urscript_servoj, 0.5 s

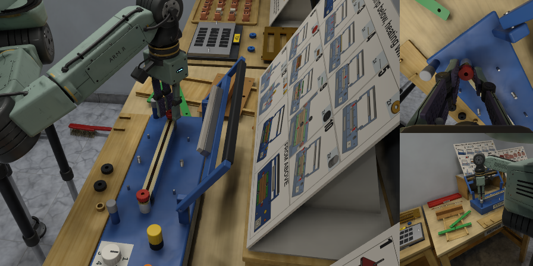R joints 74 90 -66 122 102 -110 -4, 601 -102 113, 1 -1 -100, 81 -58 1, 22. Torso joints 595. Base. Camera 793 -822 660, -13 76 -64, 99 14 -4
servoj([1.2841, 1.5718, -1.1563, 2.1224, 1.7880, -1.9228, -0.0758])
rq_move(207)
set_torso([0.595])
set_base([0.000, 0.000, 0.0000])

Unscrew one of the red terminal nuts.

servoj([1.2500, 1.4896, -1.1035, 2.1236, 1.7463, -2.0047, -0.8209])
rq_move(255)
set_base([0.000, 0.000, -0.0001])
